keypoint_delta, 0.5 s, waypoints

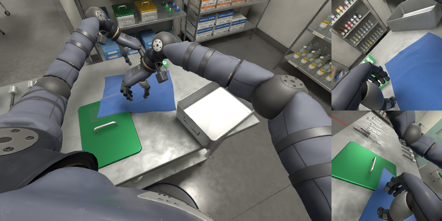R -108 441 358, -1 100 -1, -99 -1 -14, 40, tips 15 19 124, 21 74 125, 4 74 125, -12 75 122, -28 77 109. L -143 452 576, 3 100 0, -99 3 -13, 40, tips 15 -19 124, 21 -74 125, 4 -74 125, -12 -75 122, -28 -77 109. Camera 538, 0 83 55, 100 0 0

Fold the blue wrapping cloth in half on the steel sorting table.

R488509502504501501495500500t500500500i500500500m500500500r500500500l500500501 L501500500504500500495500499t500500500i500501501m500500501r500500500l500500500
